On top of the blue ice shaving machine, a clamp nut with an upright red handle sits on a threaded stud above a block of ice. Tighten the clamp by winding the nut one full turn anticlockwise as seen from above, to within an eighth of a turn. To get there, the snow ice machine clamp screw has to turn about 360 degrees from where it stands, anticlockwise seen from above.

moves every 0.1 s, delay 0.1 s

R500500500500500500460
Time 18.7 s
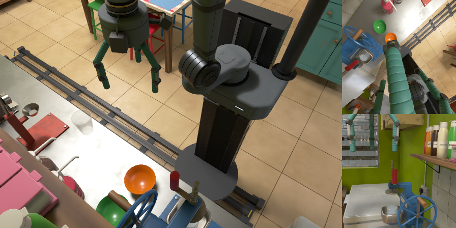C554 R473616370500600499419501559128e520561400

R503501494500498500460
R508503484500495500460
R514505471500493500460
R519506460500491500460
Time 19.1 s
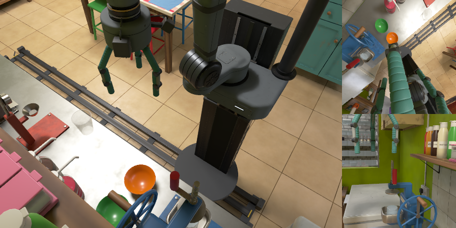C554 R476617364500600499416501554108e520561398

R522506453500489500460
R522506452500488500460
R522505453500489501460
R522505454499489500500
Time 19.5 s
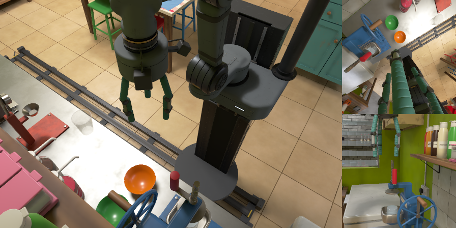C554 R485620346500600501409500541076e521562390

R522506454499489500500
R522508454499489500500
R520510457499489500500
R517510463499489500500
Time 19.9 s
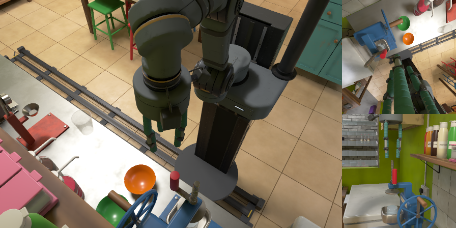C554 R495623326500600501403500525050e521563377

R513510472498490500500
R508510482498492500500
R504507490499494500500
hold
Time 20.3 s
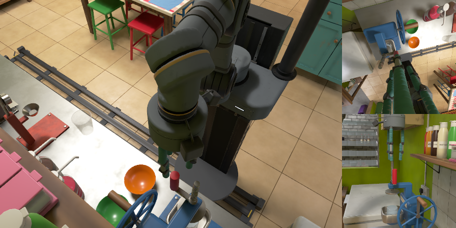C554 R500627316500600501401500512050e522565368

hold
hold
hold
R500500500
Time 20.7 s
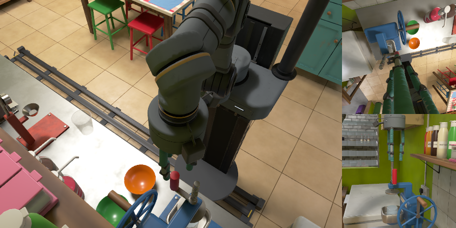C554 R500627315500600500401500510050e522565368

R500503499
R500513498
R500523498
R500530498
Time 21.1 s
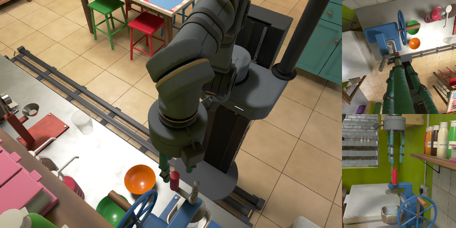C554 R500631315500600500401500510050e522565368

R500531499
R500528500
R500523500499500500473
R500517500
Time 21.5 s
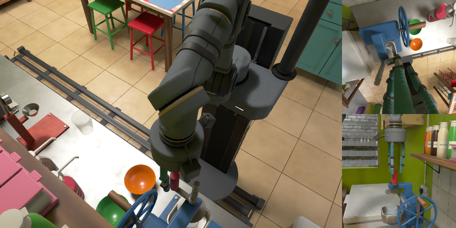C554 R500645314500600500401500511049e523565368

R500512500
hold
hold
R501500500
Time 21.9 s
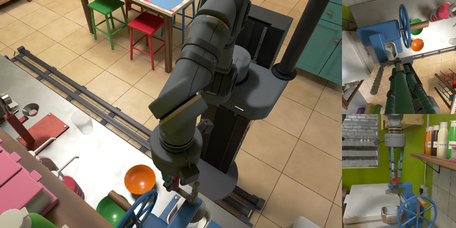C554 R500648314500600500401500511024e523566367

R500500500
hold
hold
R496500494
R492500486
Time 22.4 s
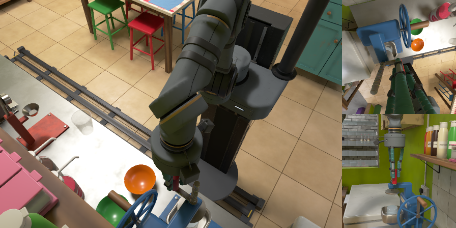C554 R500648314500600500401500511024e523565368

R491500475
R493501468
R502501465
R509501465
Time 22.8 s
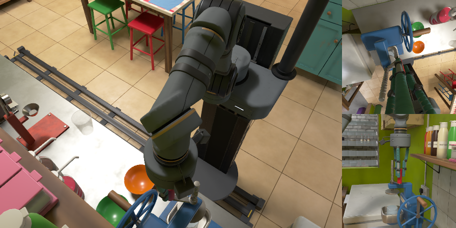C554 R497648306500600501401500511024e519569359

R517501469
R524501474
R530501481
R534500488
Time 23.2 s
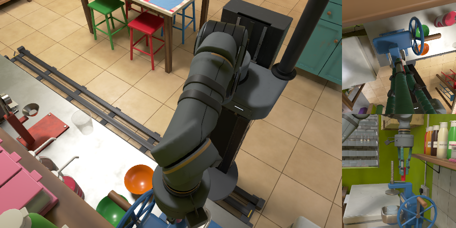C554 R503648293500600501401500511024e521575349

R536500497
R537500505
R534499514
R530499521
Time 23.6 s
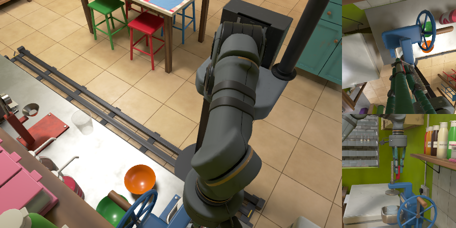C554 R517649291500600500401499510024e529573349

R523499528
R516499532
R507500534
R499500535
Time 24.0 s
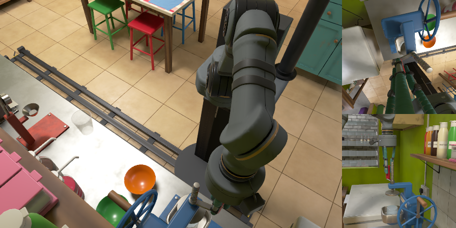C554 R526648302500600499401500510024e535567360

R490500534
R483499531
R475499525
R470500519
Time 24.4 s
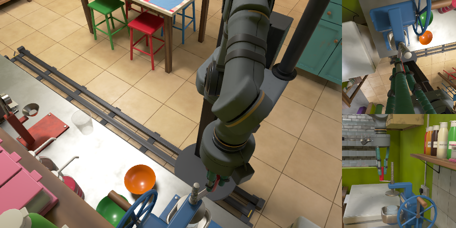C554 R522648317500600499401500510024e533563375

R465500511
R464500503
R464500493
R467501487
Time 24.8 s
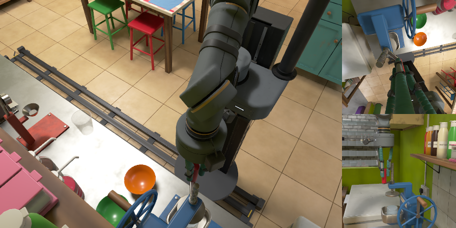C554 R511648321501600500401501510024e528563375

R475501484
R483501485
R491501490
R496500495
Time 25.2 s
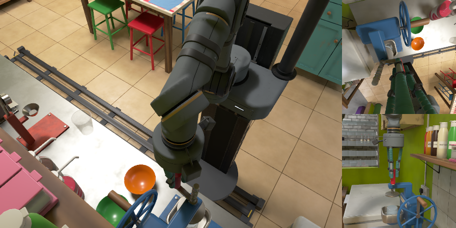C554 R500648315501600500401501510024e522565368

R498500498
hold
hold
R499499499500500501526
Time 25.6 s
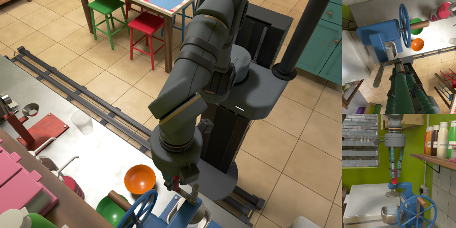C554 R500648314500600500401500511024e521566368

R499497499
R499490499
R500481499
R501470500
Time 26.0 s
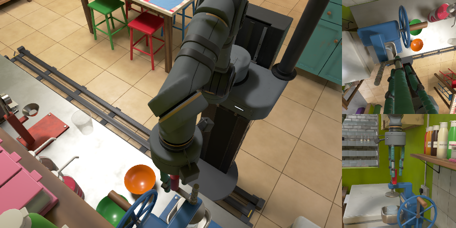C554 R499644314500600500401500511047e522565368

R501463501
R502458504
R504457508500500500525
R509464517
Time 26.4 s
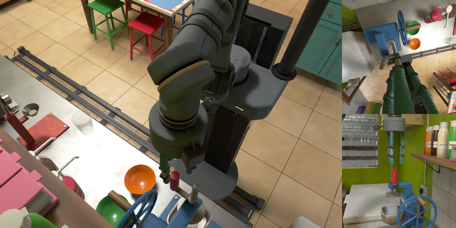C554 R500629315499600500401499510050e522565369

R512474525
R513484525
R511493520
R506499510
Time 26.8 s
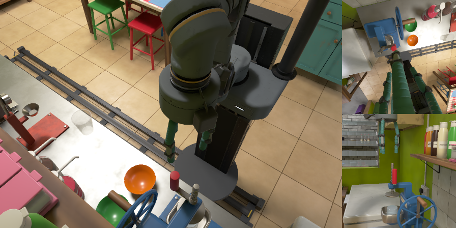C554 R505618326499600499401499510075e525563378

hold
R500501500
hold
hold
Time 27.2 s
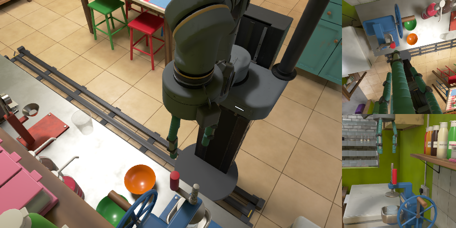C554 R506618326499600500401500510075e526562379

hold
hold
hold
hold
hold
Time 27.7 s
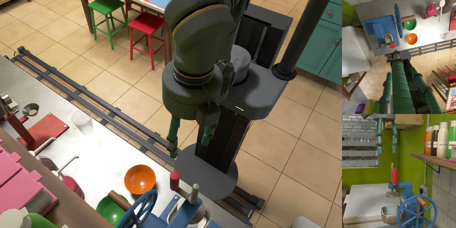C554 R506618326500600500401500510075e526562379

hold
hold
hold
hold
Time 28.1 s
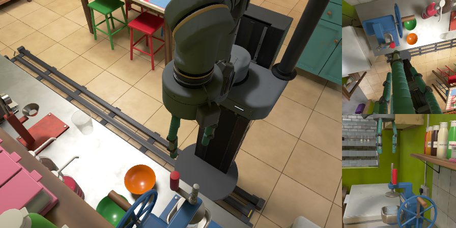C554 R506618326500600500401500510075e526562379

hold
hold
hold
hold
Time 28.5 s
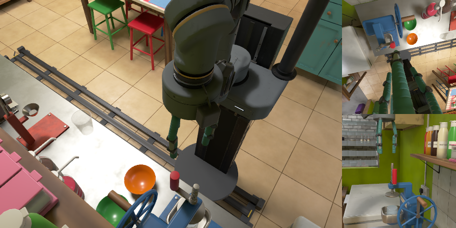C554 R506618326500600500401500510075e526562379

done
